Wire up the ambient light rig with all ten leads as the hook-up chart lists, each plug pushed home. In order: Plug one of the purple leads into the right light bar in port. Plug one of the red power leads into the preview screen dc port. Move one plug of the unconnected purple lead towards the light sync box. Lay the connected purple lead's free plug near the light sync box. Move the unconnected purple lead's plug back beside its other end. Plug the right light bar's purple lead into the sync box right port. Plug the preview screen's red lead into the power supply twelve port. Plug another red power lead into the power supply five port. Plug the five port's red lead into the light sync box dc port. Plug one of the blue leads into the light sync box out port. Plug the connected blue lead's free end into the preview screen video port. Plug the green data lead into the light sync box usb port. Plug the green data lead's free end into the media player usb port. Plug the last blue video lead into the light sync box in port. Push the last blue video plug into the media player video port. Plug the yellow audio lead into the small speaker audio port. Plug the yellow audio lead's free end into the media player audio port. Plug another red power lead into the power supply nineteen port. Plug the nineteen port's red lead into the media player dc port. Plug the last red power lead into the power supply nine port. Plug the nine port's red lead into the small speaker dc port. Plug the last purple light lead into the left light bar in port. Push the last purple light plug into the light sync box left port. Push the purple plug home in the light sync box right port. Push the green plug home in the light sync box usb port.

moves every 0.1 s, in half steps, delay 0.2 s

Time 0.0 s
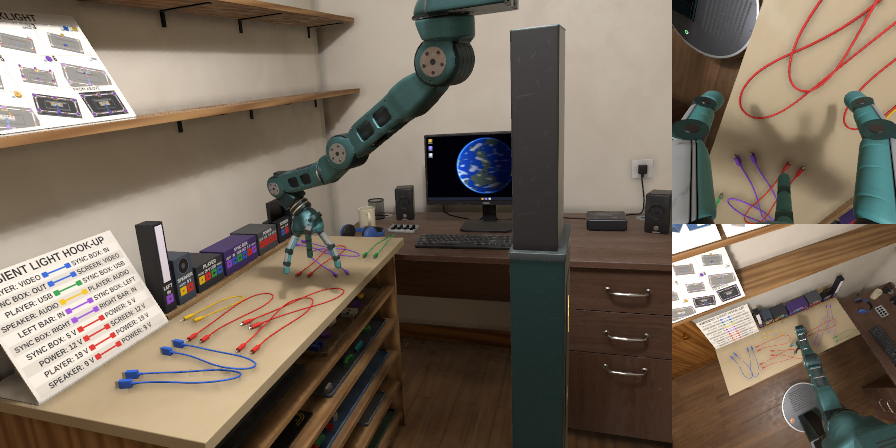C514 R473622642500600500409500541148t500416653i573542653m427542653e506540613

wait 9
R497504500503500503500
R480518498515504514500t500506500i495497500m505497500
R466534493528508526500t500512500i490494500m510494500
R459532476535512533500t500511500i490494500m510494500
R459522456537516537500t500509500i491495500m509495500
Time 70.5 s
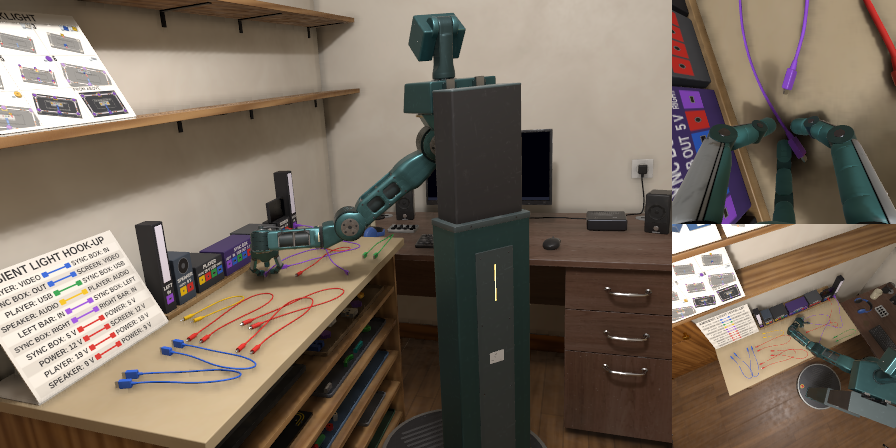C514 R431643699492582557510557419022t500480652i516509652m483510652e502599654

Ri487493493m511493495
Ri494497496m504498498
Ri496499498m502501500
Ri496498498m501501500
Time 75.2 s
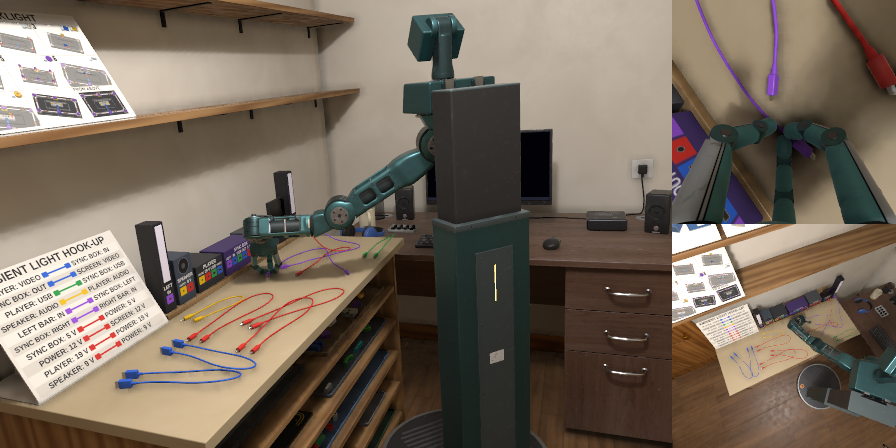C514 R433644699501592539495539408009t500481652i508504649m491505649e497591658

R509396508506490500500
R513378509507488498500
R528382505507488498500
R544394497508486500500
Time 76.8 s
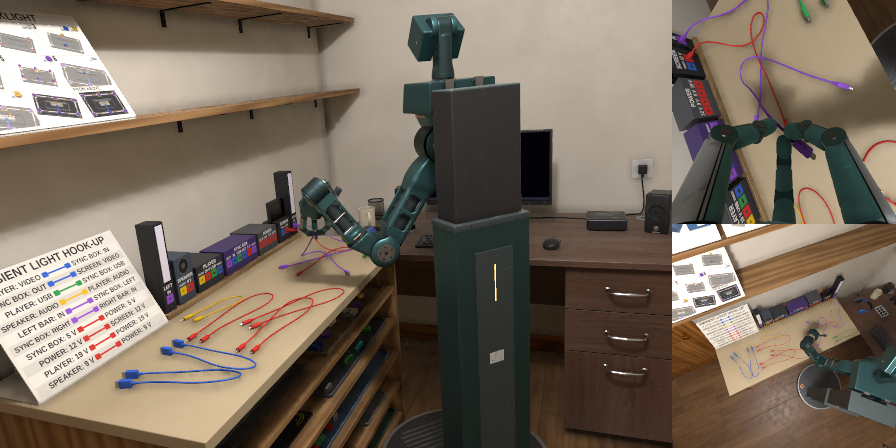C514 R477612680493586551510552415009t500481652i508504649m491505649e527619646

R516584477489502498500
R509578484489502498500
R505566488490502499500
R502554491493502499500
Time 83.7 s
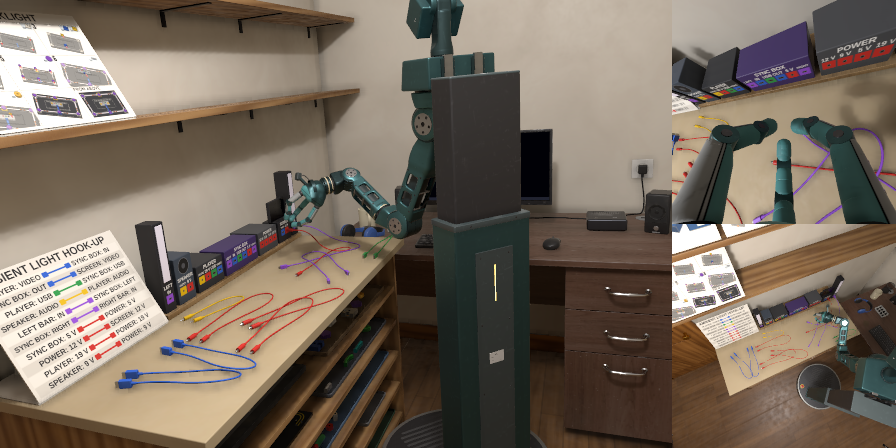C514 R454606715427568496559566546021t500482652i516509653m484509653e546609682

B500500464
R501500501 B500500457
B500500451
B500500445
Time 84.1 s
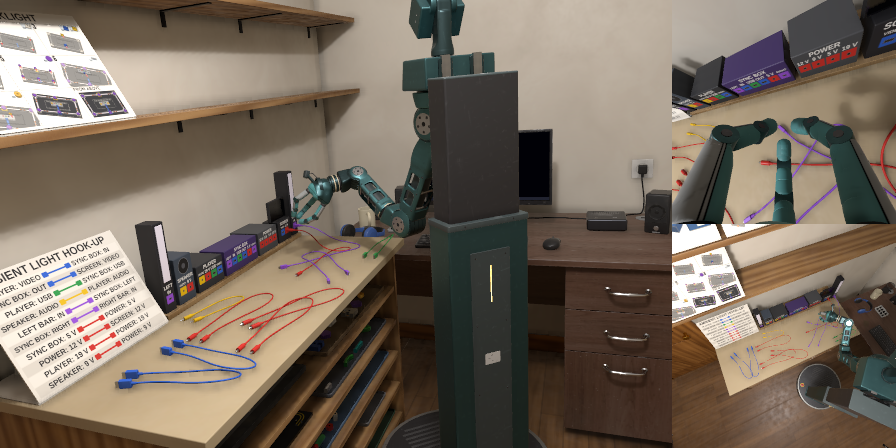C514 R461606725427568503563566541021t500482652i516509653m484509653e550609684

R501498501 B500500440
B500500435
B500500430
B500500425
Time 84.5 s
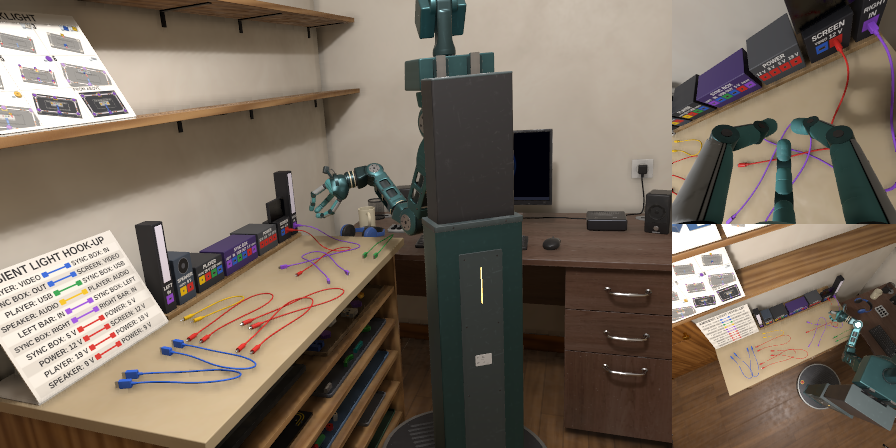C514 R477606743428568514569566531021t500482652i516509653m484509653e558609688

B500500423
B500500420
B500500418
B500500417
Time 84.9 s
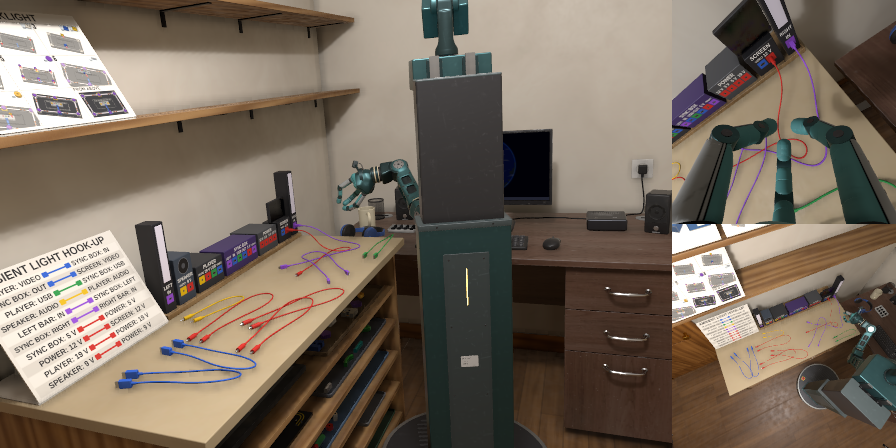C514 R503606763433568530574566515021t500482652i516509653m484509653e570609691

R501500499 B500500416
B500500415
B500500417
R500500500 B500500418
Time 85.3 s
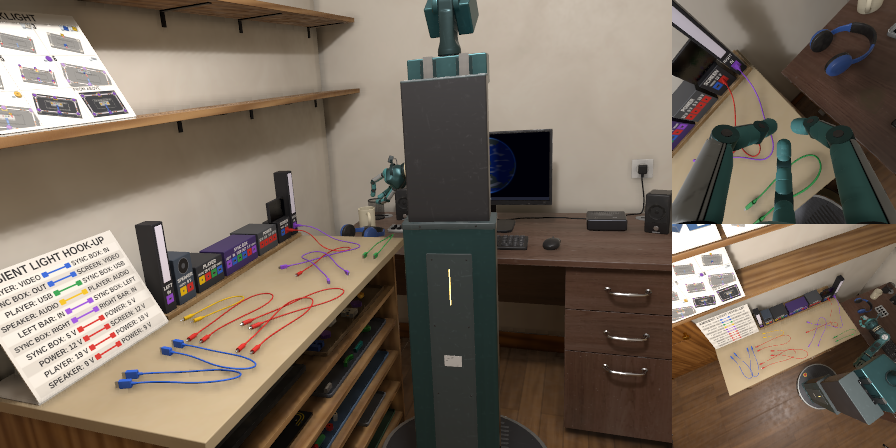C514 R536606777443568545575566496021t500482652i516509653m484509653e583609692

B500500420
B500500423
B500500427
B500500431
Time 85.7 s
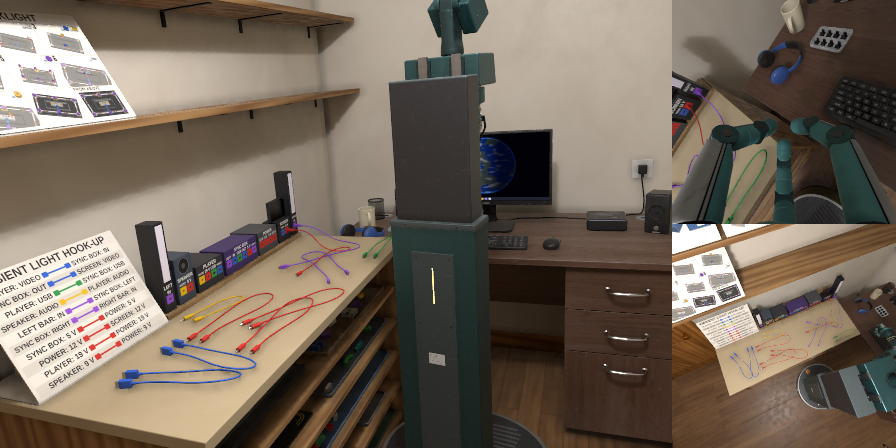C514 R572606783456568558572566478021t500482652i516509653m484509653e596609688

B500500435
B500500441
B500500447
R497500500 B500500452
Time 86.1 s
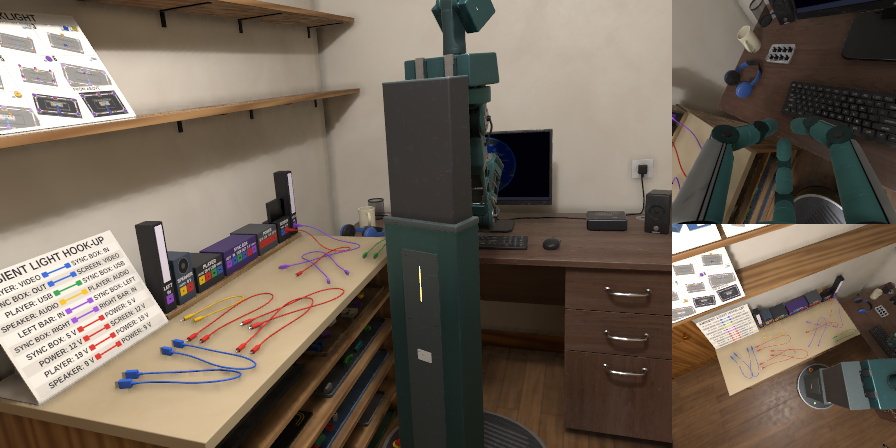C514 R603606781469568566565566463021t500482652i516509653m484509653e607609683

B500500459
B500500466
B500500473
R499500501 B500500480
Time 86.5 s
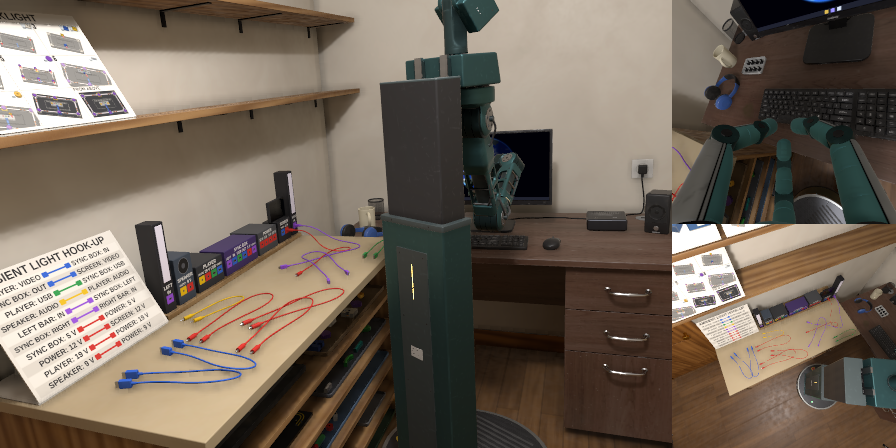C514 R623606775479568570559566454021t500482652i516509653m484509653e613609678

B500500488
R499500501
hold
B501500500
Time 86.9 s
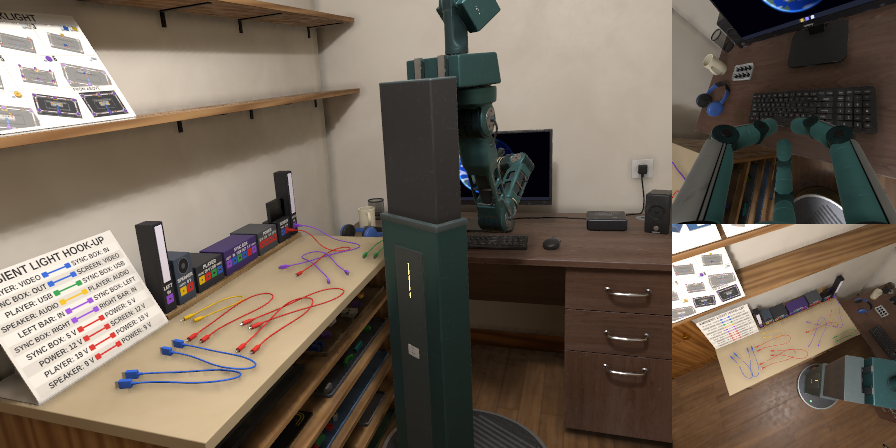C514 R632606772483568571556566450021t500482652i516509653m484509653e615609676

hold
B501500503
B500500510
B500500518
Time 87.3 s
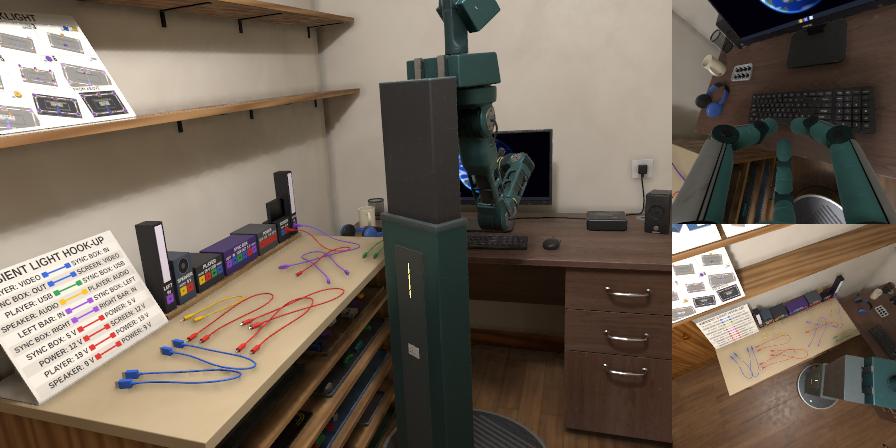C514 R632606772484568571556566450021t500482652i516509653m484509653e616609676

B500500526
R497500500 B500500533
B500500540
B500500546
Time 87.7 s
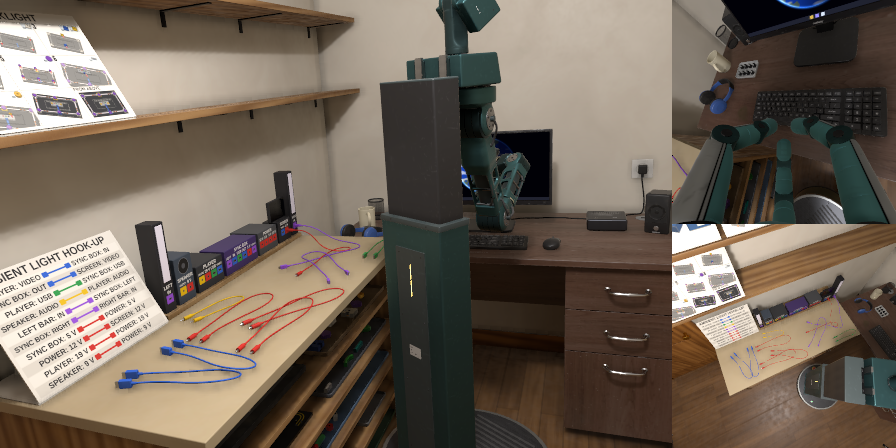C514 R626606775480568571558566453021t500482652i516509653m484509653e614609678

R499500501 B500500552
B500500558
B500500563
B500500568
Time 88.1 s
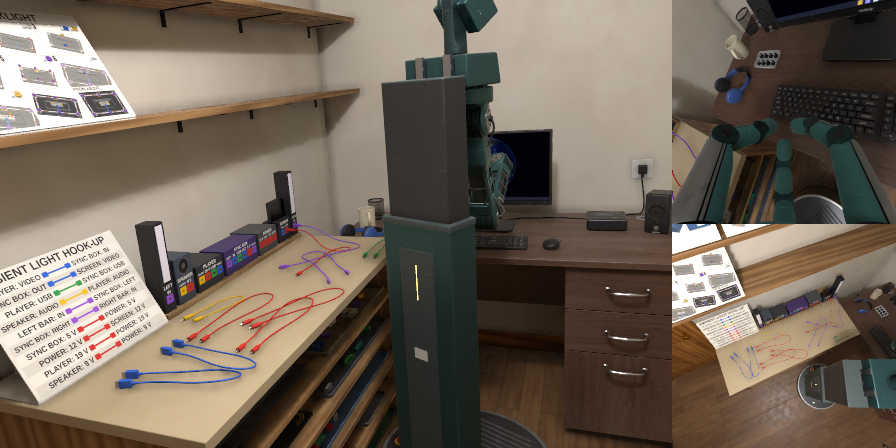C514 R607606780471568567564566461021t500482652i516509653m484509653e608609682

R499500499 B500500572
B500500576
B500500578
B500500581
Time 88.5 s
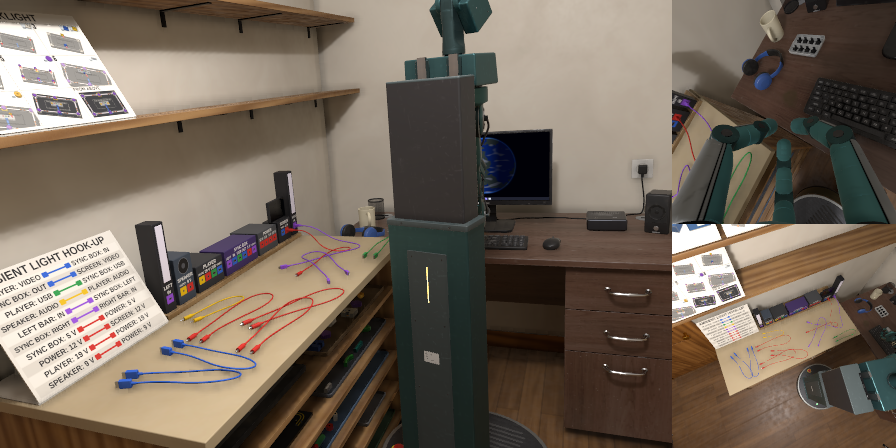C514 R577606783458568560571566475021t500482652i516509653m484509653e598609688

B500500583
B500500584
B500500585
B500500584
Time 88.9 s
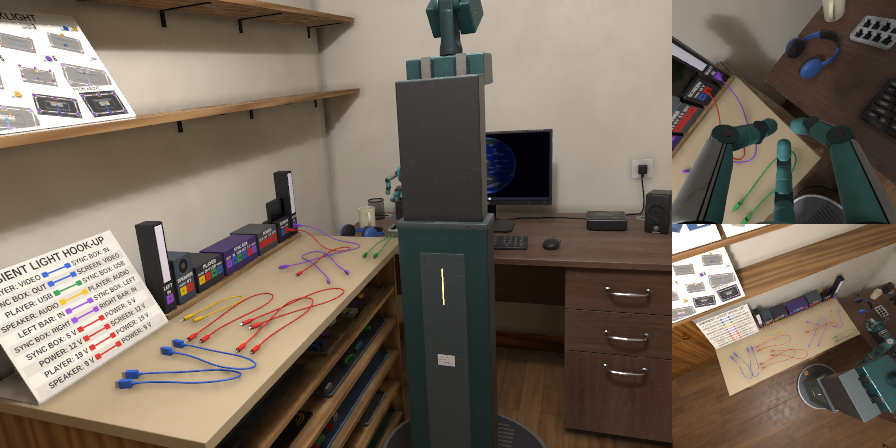C514 R542606779445568548575566493021t500482652i516509653m484509653e586609691

B500500583
B500500581
B500500578
B500500575
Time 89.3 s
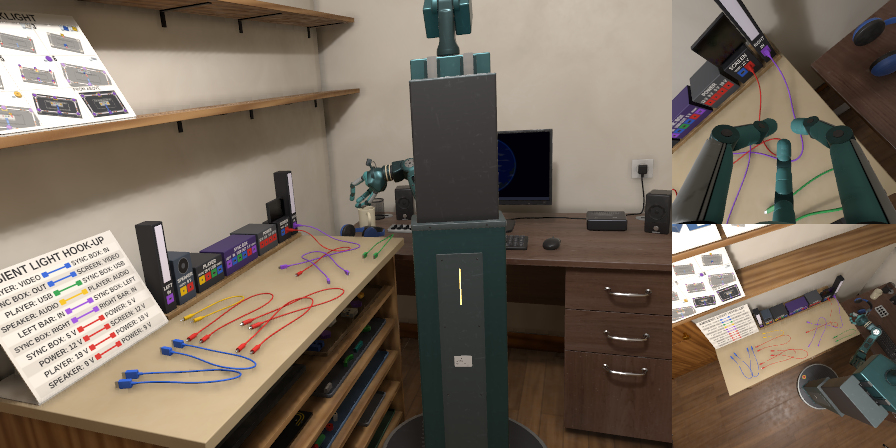C514 R507606765434568533574566512021t500482652i516509653m484509653e572609691

B500500572
B500500568
B500500562
B500500557
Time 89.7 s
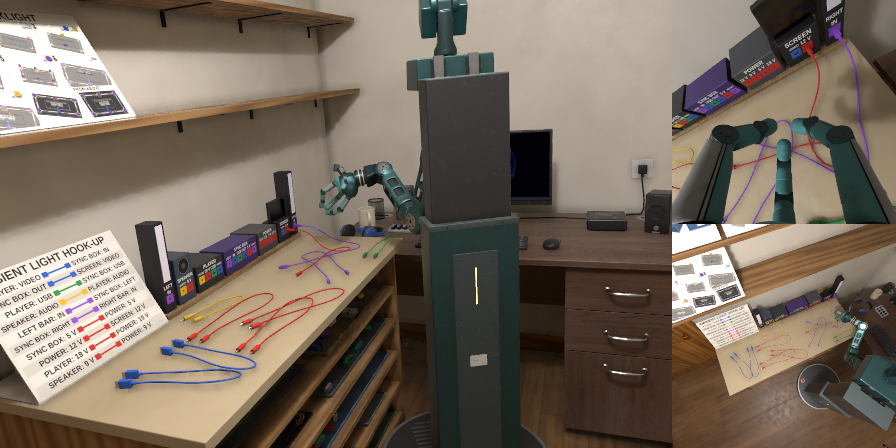C514 R480606746429568517570566528021t500482652i516509653m484509653e560609689

R501498501 B500500550
B500500545
B500500537
B500500531
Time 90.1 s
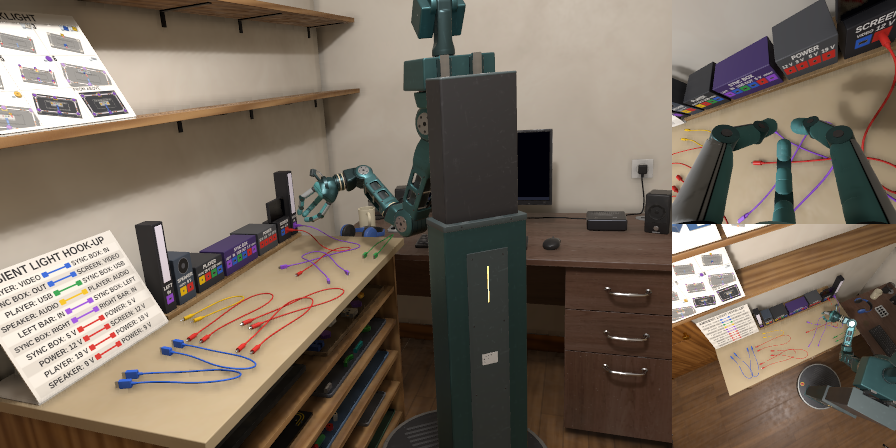C514 R463606727427568504564566540021t500482652i516509653m484509653e551609685

R501500501 B500500523
B500500516
R501500501 B500500508
hold
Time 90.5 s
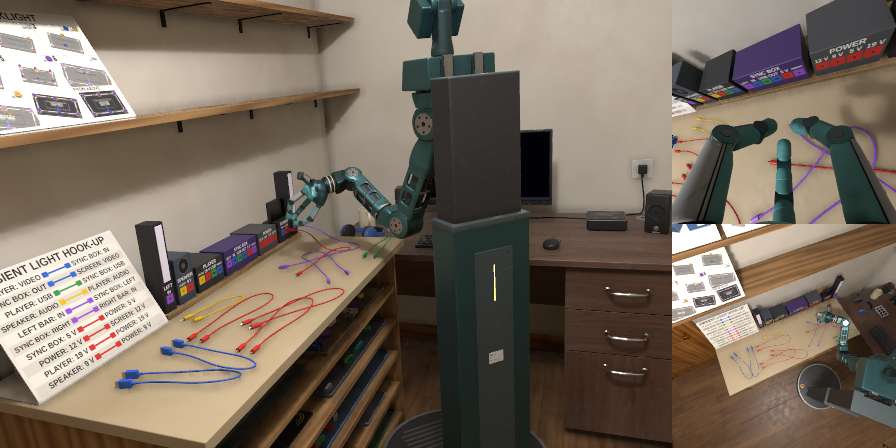C514 R455606716427568497560566546021t500482652i516509653m484509653e547609682

hold
hold
R503540503491500492500
R503580506481502482500
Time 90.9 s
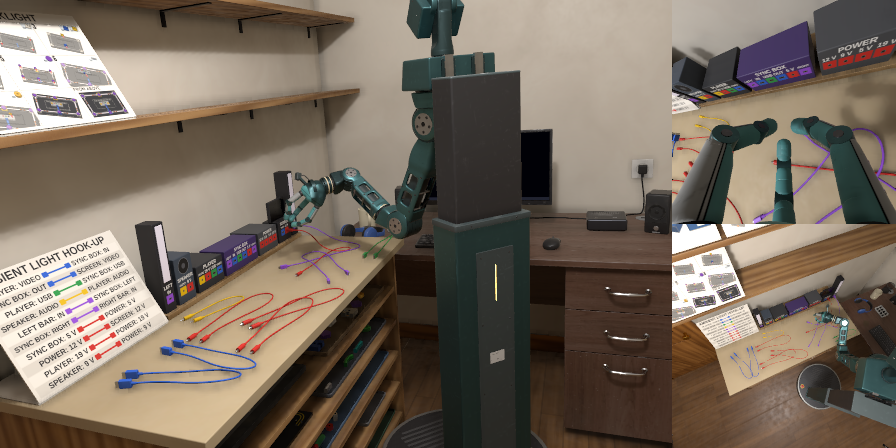C514 R454606714427568496559566547021t500482652i516509653m484509653e546609682

R502592504476502478500
R497586503476502478500
R494578500478500480500
R494568497481498482500
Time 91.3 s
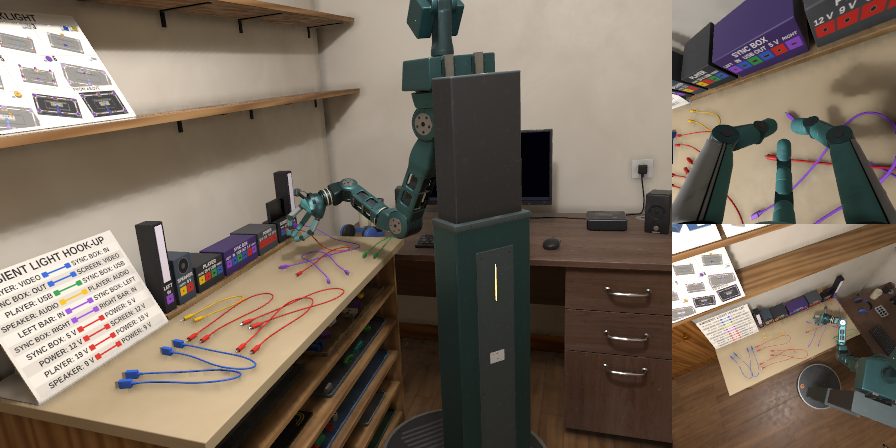C514 R455622715436575487567564537021t500482652i516509653m484509653e546609682

R497540497488498489500
R497512497
R499500499
hold
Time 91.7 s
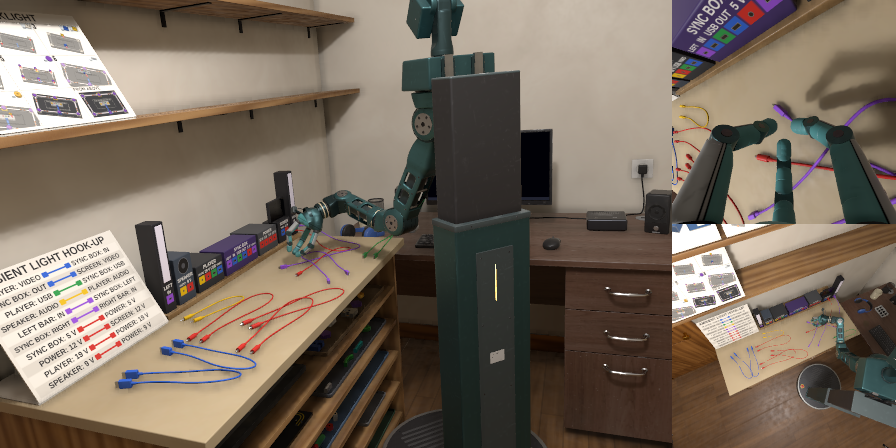C514 R454634714444580477573561531021t500482652i516509653m484509653e544607685

R497502500
R480516495
R464532489
R467540489
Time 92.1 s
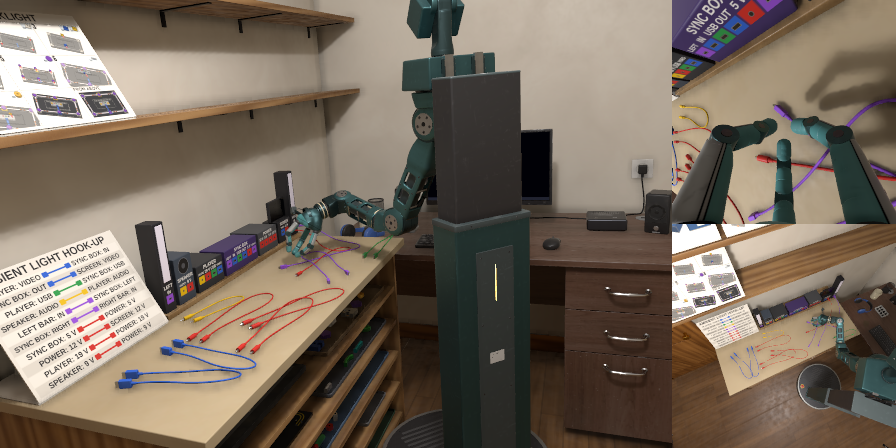C514 R453634714444580477574560531021t500482652i516509653m484509653e543607685

R479540494501498499500
R491528498
R499514499500500500500
hold
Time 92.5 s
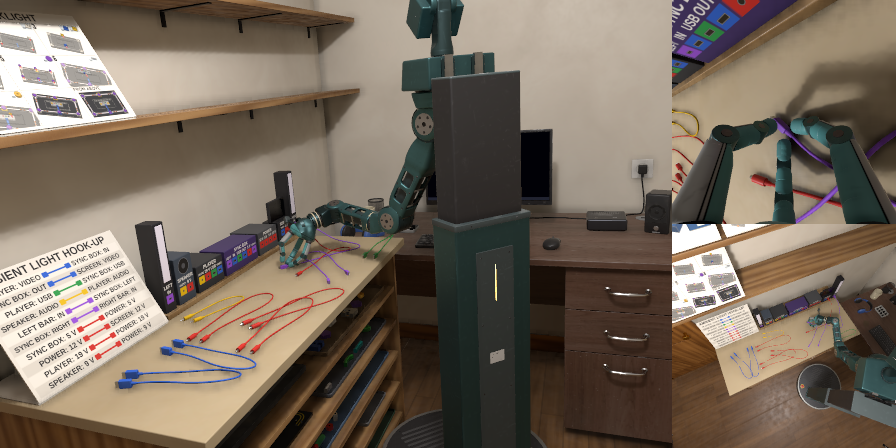C514 R447643712445580477574560532020t500482652i516509653m484509653e540606685

hold
R500506500
hold
Ri491495499m509495499
Ri484491491m516491491
Ri486492491m513492491
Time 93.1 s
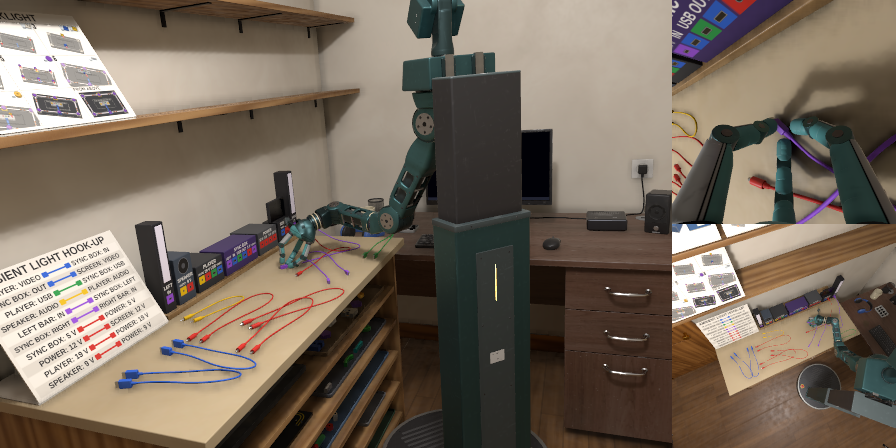C514 R447643712445580477573560531019t500482652i515509652m485509652e539605685

Rm510494492
Ri492496495m508495495
hold
hold
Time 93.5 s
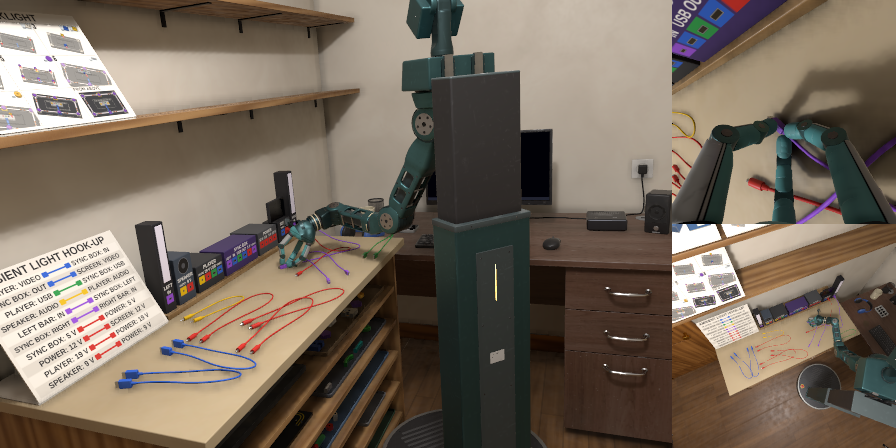C514 R447644712445580477574560531008t500482652i508505649m492505649e539605685

hold
hold
hold
R501490499
R500478497
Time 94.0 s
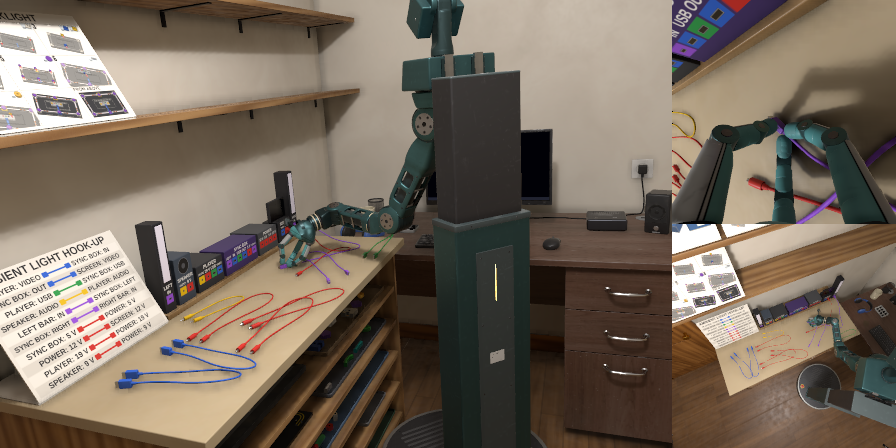C514 R447644712445580477574560531009t500482652i509505649m491505649e539605685

R500456497
R501442499
R500458500
hold
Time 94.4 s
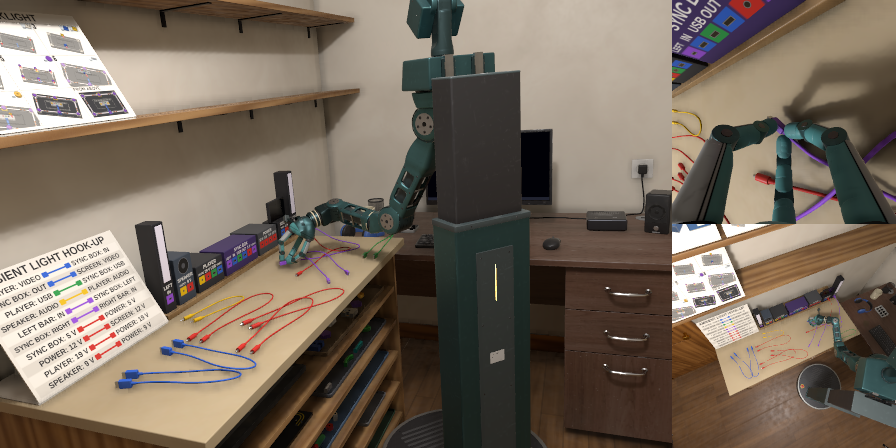C514 R447639712445580477574560531009t500482652i509505649m491505649e540606685

hold
hold
Rt500506501i492496498m508496498
Rt500506500i485491489m515491489
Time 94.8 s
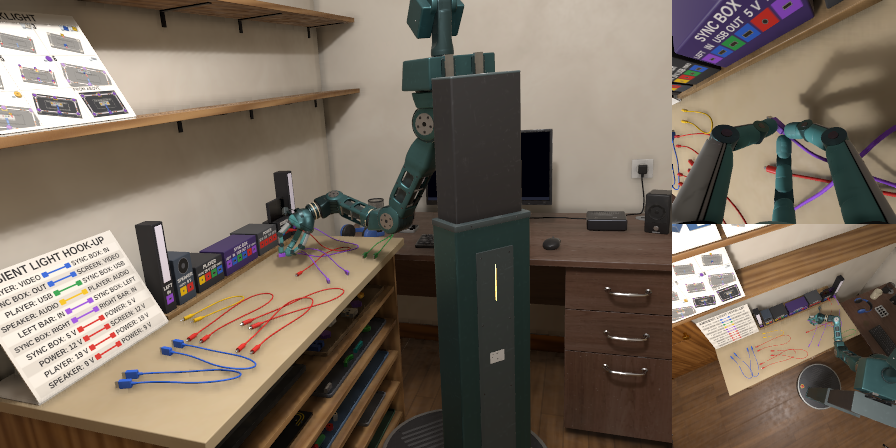C514 R447633712445580477574560531009t500482652i508505649m491505649e539605685

hold
Rt500503499
Rt500503499i486492490m514492490
Rt500504499
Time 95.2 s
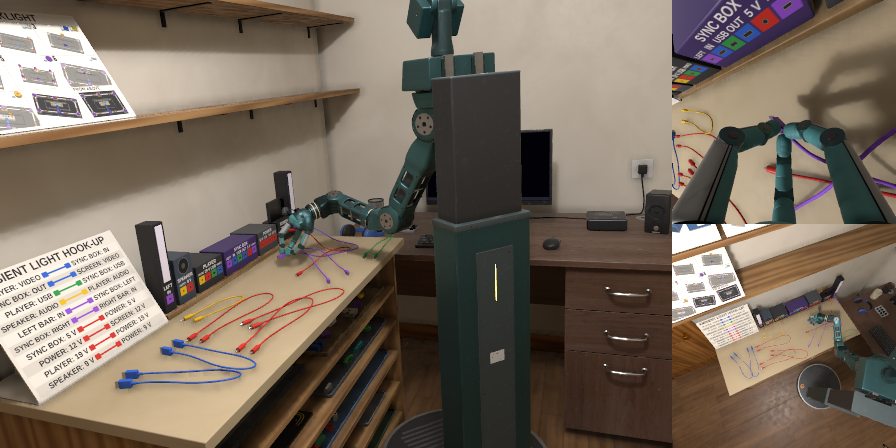C514 R447633712445580477574560531004t500487653i508504649m492504649e539605685

Rt500504499
hold
hold
hold
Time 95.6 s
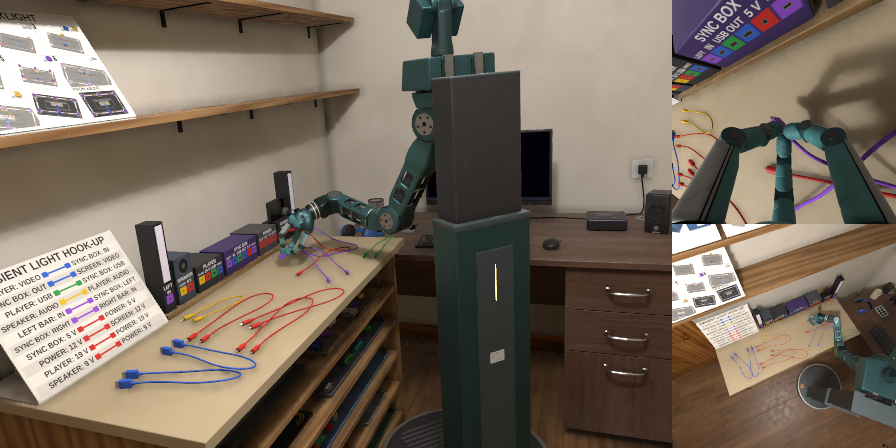C514 R447633712445580477574560531002t500489652i507504649m493504649e539605685

hold
hold
hold
hold
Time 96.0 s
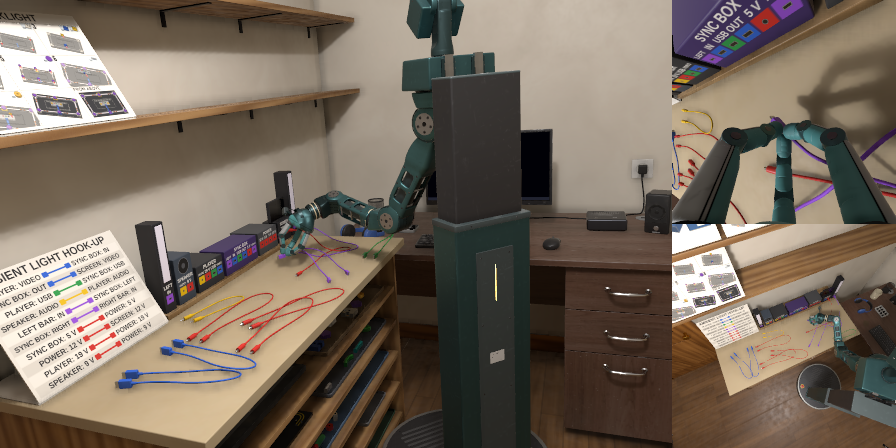C514 R447633712445580477574560531002t500490652i507504649m493504649e539605685

R497490500513514498500
R493480502525528493500
R490474505528536493500
R488476508525540496500
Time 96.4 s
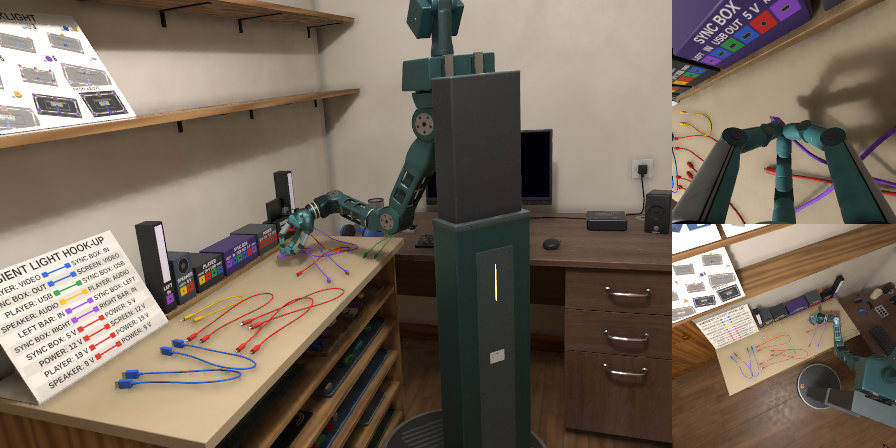C514 R447633712445581482575558530002t500490652i507504649m493504649e540606684

R485478511524540500500
R482478513523540505500
R481480515523540508500
R478480515524538509500
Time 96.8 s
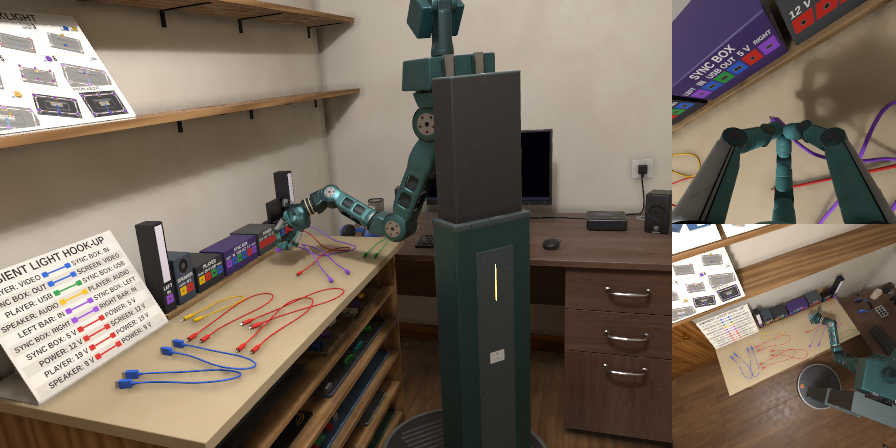C514 R444628714447584513584551518002t500490652i507504649m493504649e542609675

R475482515527534512500
R471486517529530513500
R468494517530522512500
R464500516532514510500
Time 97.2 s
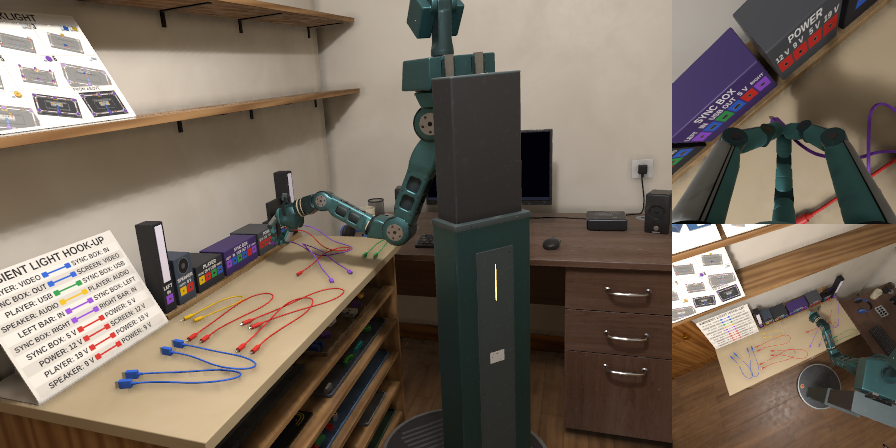C514 R439623719449575542583555504002t500490652i507504649m493504649e541610669

R471506511536496506500
R480510506538482500500
R490514505538482497500
R492516503538486500500
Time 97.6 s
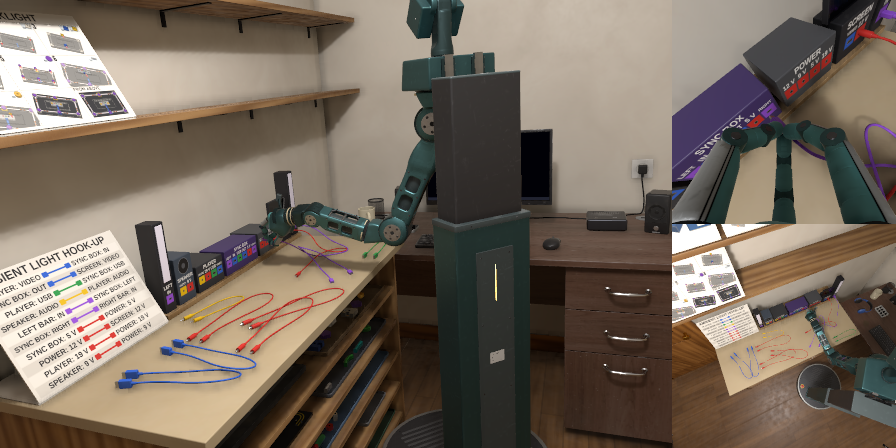C514 R432622722448559562580559511001t500490652i507504649m493504649e538609667

R492518500537492499500
R492518500534498499500
R490512496528500499500
R493510499520502499500
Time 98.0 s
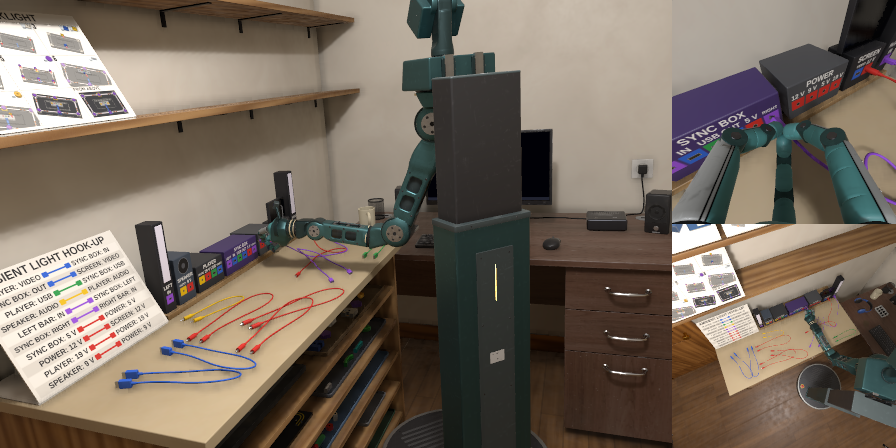C514 R430625723442541571578552534001t500490652i507504649m493504649e539610667

R494508500515506498500
R494510500515508495500
R493514499522512491500
R490518499528516485500t500497500
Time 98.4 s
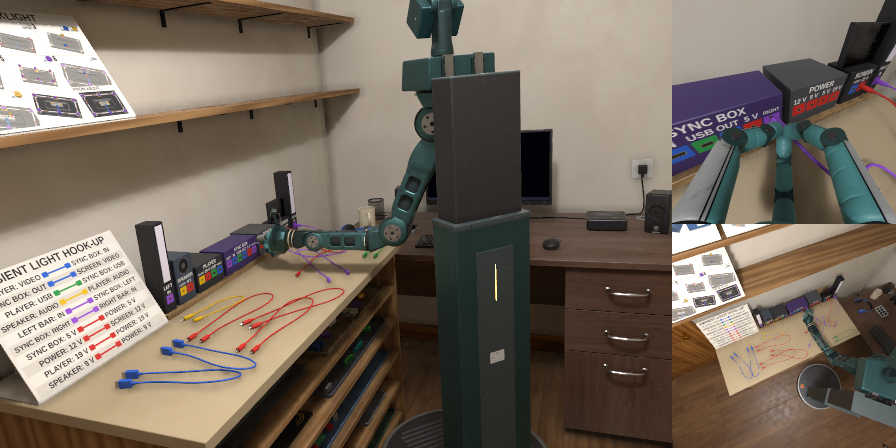C514 R428628723443528577579545542001t500490652i507504649m493504649e537609666

R487522502529520478500t500495501
R486526503527520473500t500494501
R490518502519514479500t500495501
Rt500498501
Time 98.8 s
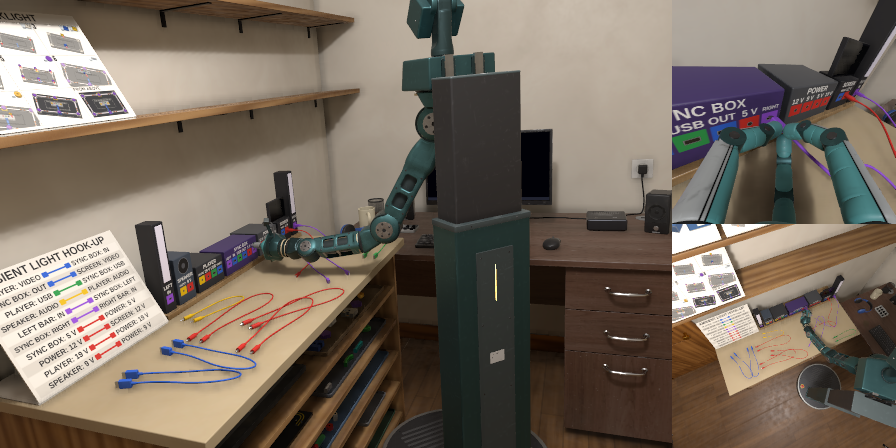C514 R426631724455519587588528539003t500488652i507504649m493504649e529606666

Rt500503500
R500498500
hold
R499486501
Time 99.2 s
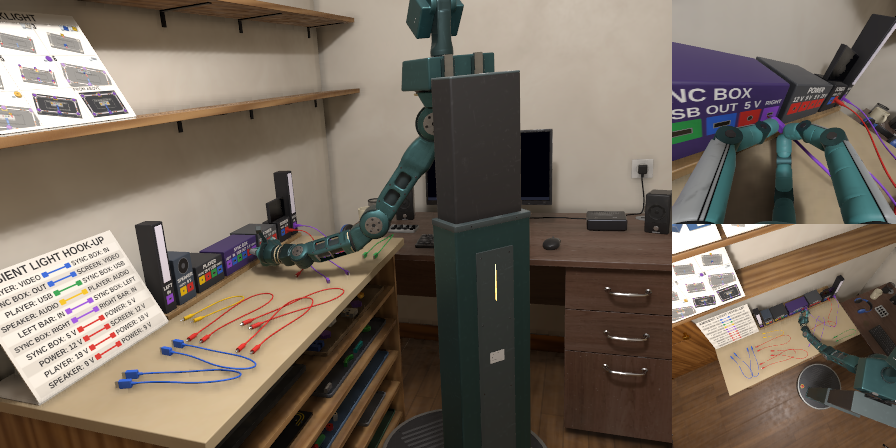C514 R425633724462515591592517535005t500484653i507504649m493504649e523602665

R499470501t500504498
R500474500t500506497
R501488499t500508496
Rt500508496
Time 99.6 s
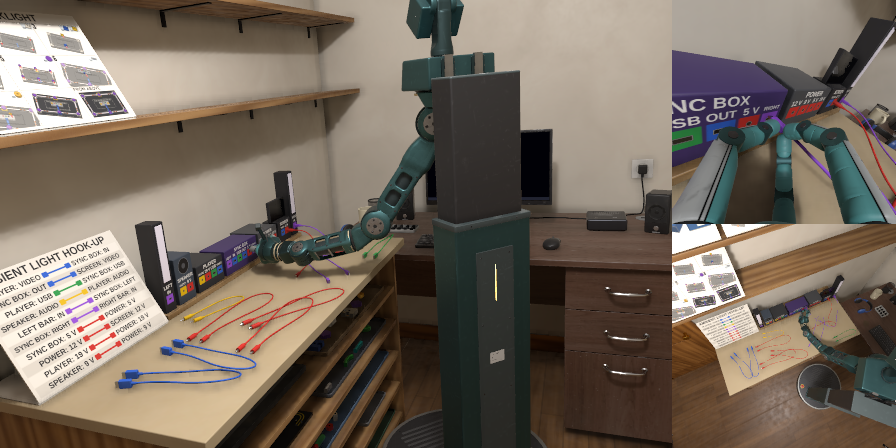C514 R425630724462515591592517535004t500486653i507504649m493504649e524603665

Rt500507497
R499500501t500504499 B500500501
B500500508
B500500524
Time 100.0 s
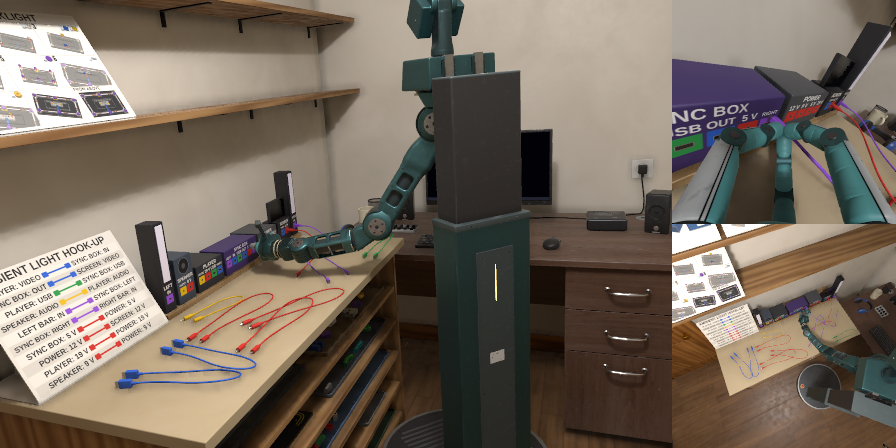C514 R425629724462515591592517536001t500490651i507504649m493504649e525603665

B500500542
R498500496 B500500555
B500500561
Rt500494502 B500500561
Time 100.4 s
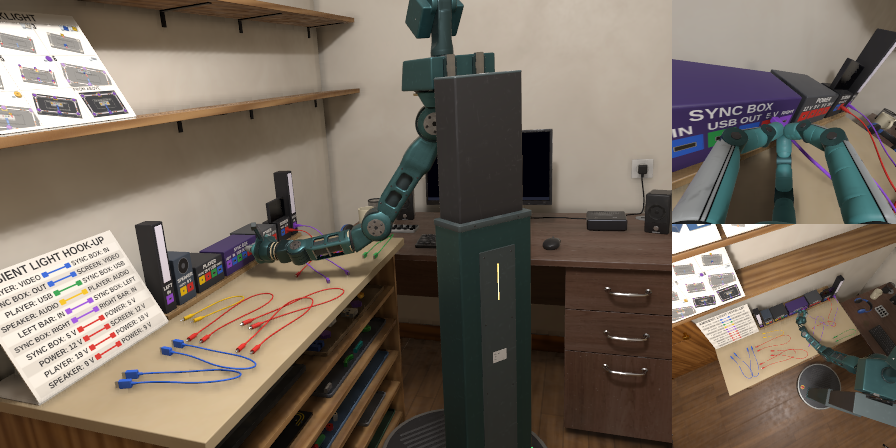C514 R420629714456515589589517541001t500491651i507504649m493504649e523603662

Rt500491503 B500500553
Rt500489503 B500500539
Rt500492502 B500500521
R503500503t500498500
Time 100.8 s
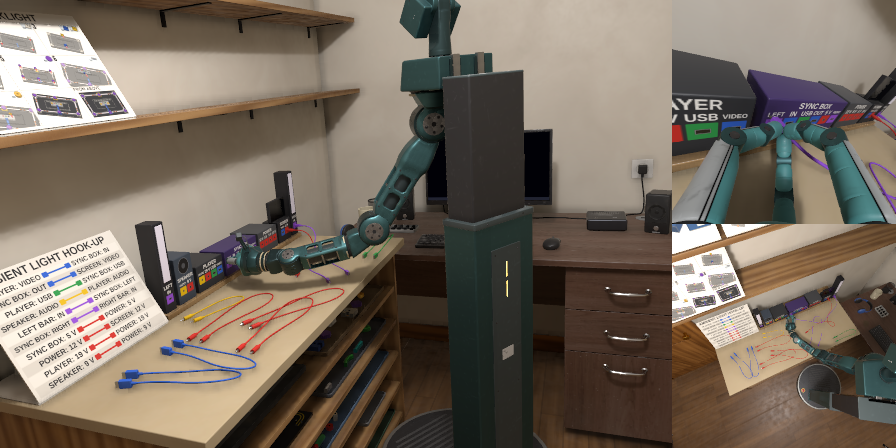C514 R409629684441515580581517556003t500487653i507504649m493504649e520603652

R502500504t500505499 B502500499
hold
B501500494
B500500481
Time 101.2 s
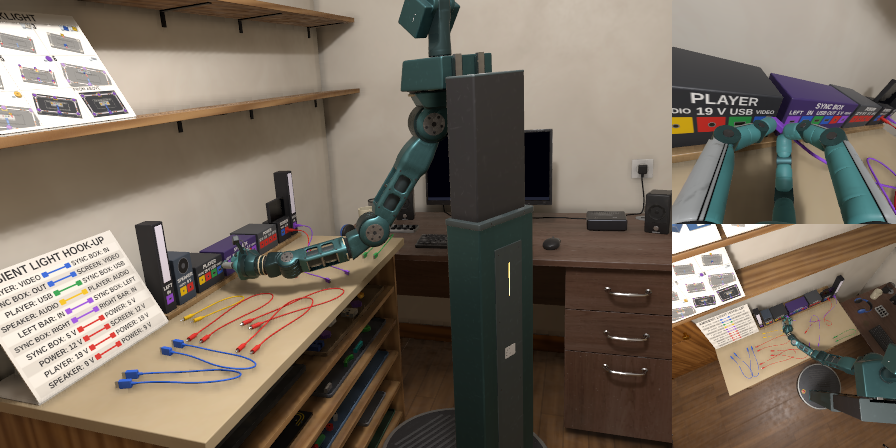C514 R407629678438515577579517560007t500481654i507504649m493504649e519603650

R501498501t500507498 B500500463
Rt500510496 B500500448
Rt500512495 B500500440
R500500506500502500500t500511494 B500500439
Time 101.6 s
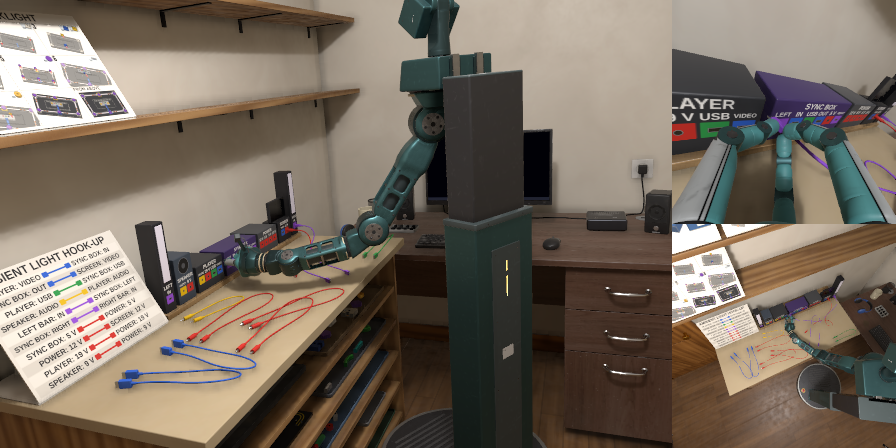C514 R409629688443515581582517555004t500485654i507504649m493504649e520603653

Rt500508496 B500500444
Rt500504498 B500500457
B500500475
hold
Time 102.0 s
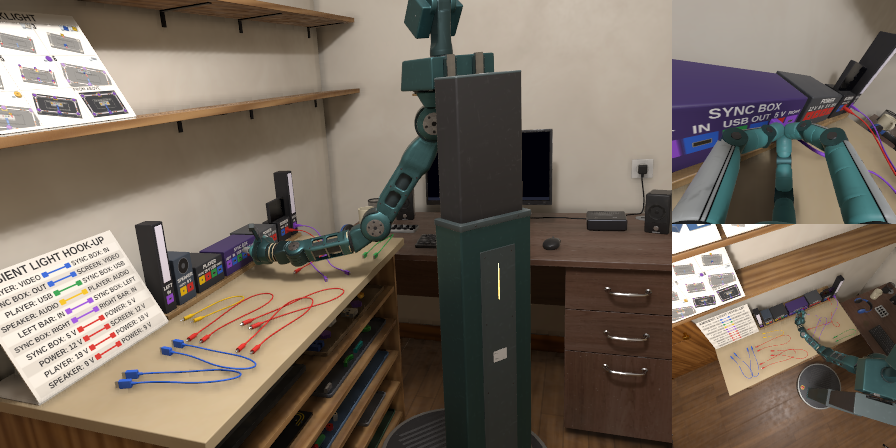C514 R421629718458515590590517539000t500492651i507504649m493504649e523603663

R498500496
R498500496
hold
hold
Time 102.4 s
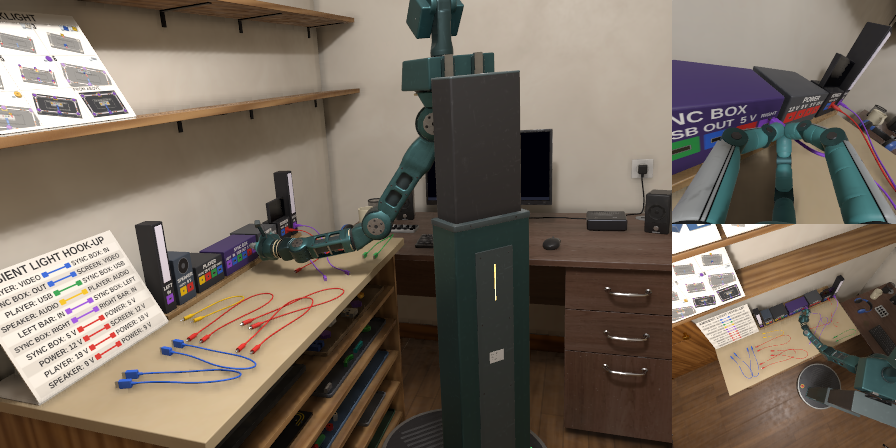C514 R425629724463515592592517535000t500492651i507504649m493504649e524603666

hold
hold
R500486500
R500474500
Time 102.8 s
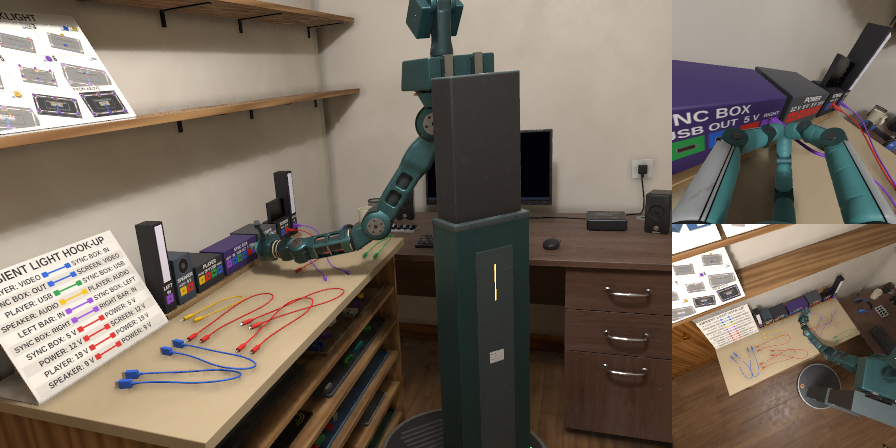C514 R424629724462515591592517535000t500492651i507504649m493504649e524603665

R500478500
hold
hold
hold
